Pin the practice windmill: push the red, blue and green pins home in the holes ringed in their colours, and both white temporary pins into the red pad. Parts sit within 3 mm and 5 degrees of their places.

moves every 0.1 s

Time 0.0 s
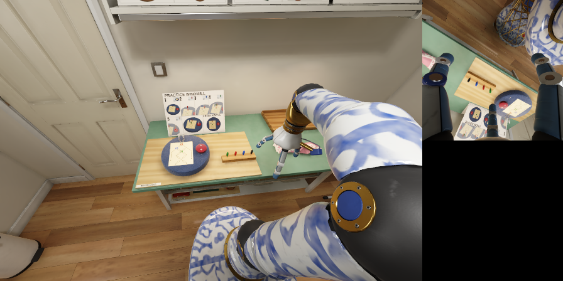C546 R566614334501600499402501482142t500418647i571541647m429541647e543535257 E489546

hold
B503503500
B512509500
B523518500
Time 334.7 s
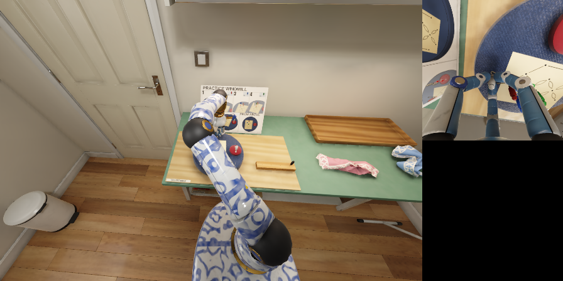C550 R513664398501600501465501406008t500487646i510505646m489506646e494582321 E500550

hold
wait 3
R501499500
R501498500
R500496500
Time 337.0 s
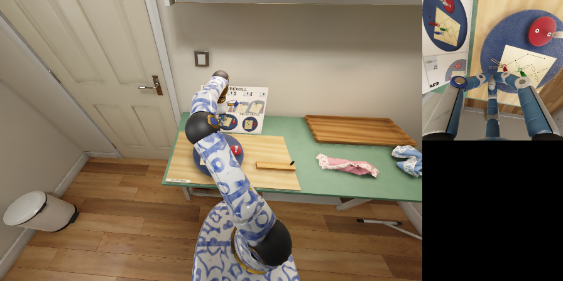C550 R513641398501600501465501406008t500487646i510505646m489506646e498574318 E500550

R500488500
R500493500
hold
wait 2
R501500499
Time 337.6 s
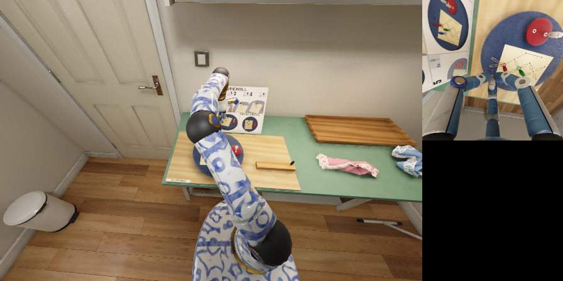C550 R513639398501600501465501406008t500487646i510505646m489506646e499573318 E500550

R502500498
R503499497500499500500
R505500495500498500500
R507500493500498500500
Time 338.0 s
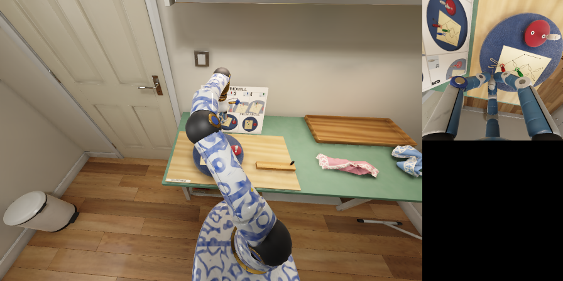C550 R514639396501600501466501406008t500487646i510505646m489506646e499572317 E500550

R508500492500498500500t500505498i495497498m505496498
R509499491500498500500e497495494
R510499490500498500500e497495494
R511499490500497500500
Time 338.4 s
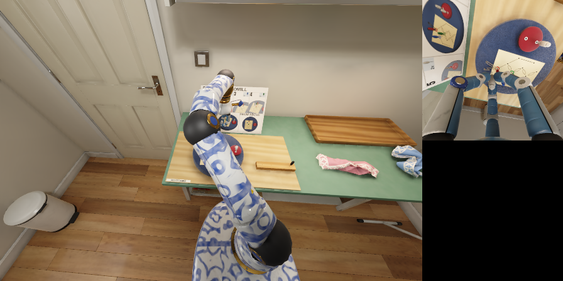C550 R518639393500600501469501405008t500487646i510505646m489506646e498569314 E500550

R512499489500497500500
R513499488500497500500
R514500487500497499500
R514499487499497499500
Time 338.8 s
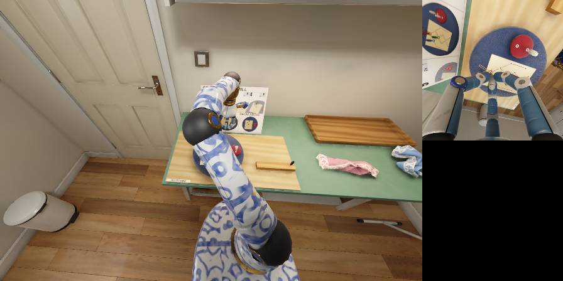C550 R523639387500600501474501404008t500487646i510505646m489506646e498565311 E500550

R513499487499497500500
R513500487500497500500
R513500487500497500500
R512500488500497500500
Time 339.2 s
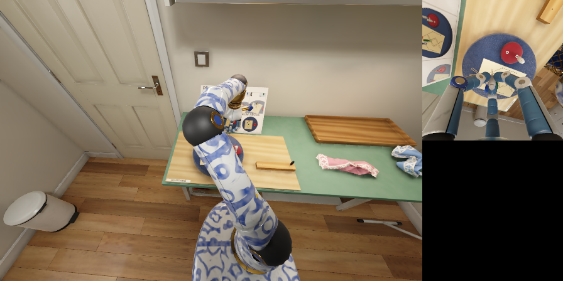C550 R528639382500600501478501403008t500487646i510505646m489506646e499562308 E500550

R512500489500497499500
R512501489500497499500
R510502490499497500500
R509504492499498500500
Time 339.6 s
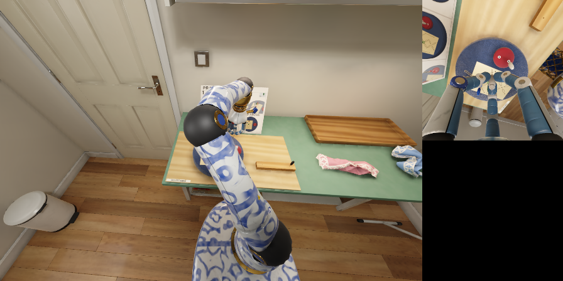C550 R534639377500600501483501402008t500487646i510505646m489506646e501559306 E500550

R508506493500498500500
R507506494
R505507494500499500500
R504509497i495497497m506497497
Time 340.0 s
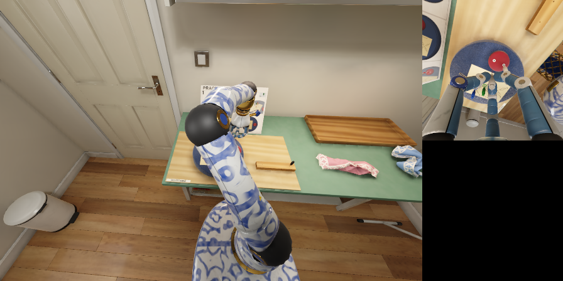C550 R537642374500600501485501401008t500487646i510505646m489506646e502558305 E500550

R502510498
R501509499
R500508500
R500507500
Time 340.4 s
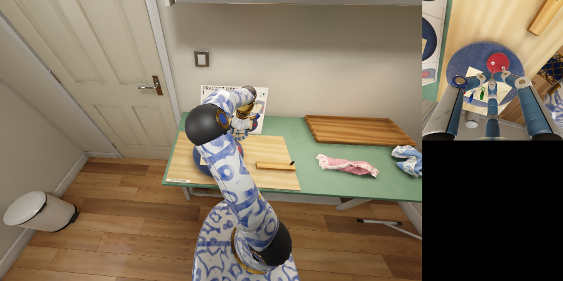C550 R538646374500600501485501401008t500487646i510505646m489506646e501559306 E500550

R500506500
R500504500
R500503500
hold
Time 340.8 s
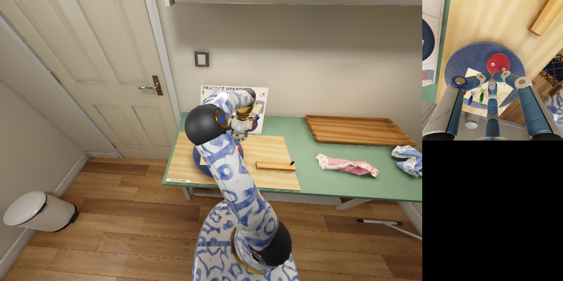C550 R538648374500600501485501401008t500487646i510505646m489506646e501560307 E500550

hold
hold
R501500500
R501501499
R502503499
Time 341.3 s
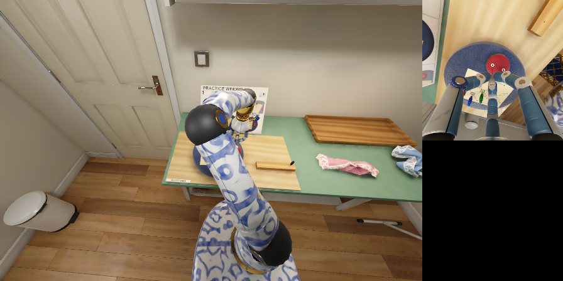C550 R538649374500600501485501401008t500487646i510505646m489506646e501560307 E500550

R502505499
R501506499
R500506499
R500506500
